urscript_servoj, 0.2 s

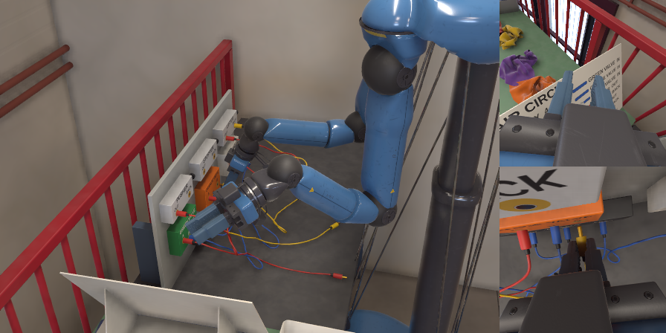R joints -25 9 93 -9 -79 23, 544 -37 162, 42 2 -91, 3 -100 -1, 12. L joints 44 -7 139 0 -62 1, 414 536 434, 68 65 -34, 69 -72 0, 28. Torso joints 806. Base. Camera 32 1381 1157, 25 -81 -53, -96 -28 -3
servoj([-0.4388, 0.1526, 1.6212, -0.1639, -1.3769, 0.4069]) # right
rq_move(222) # right
servoj([0.7604, -0.1227, 2.4250, -0.0075, -1.0806, 0.0088]) # left
rq_move(179) # left
set_torso([0.806])
set_base([0.000, 0.000, 0.0000])

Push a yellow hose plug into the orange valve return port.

servoj([-0.4313, 0.1635, 1.6064, -0.1585, -1.3711, 0.3941]) # right
rq_move(255) # right
servoj([0.7615, -0.1234, 2.4260, -0.0063, -1.0807, 0.0081]) # left
set_base([0.000, 0.000, 0.0001])
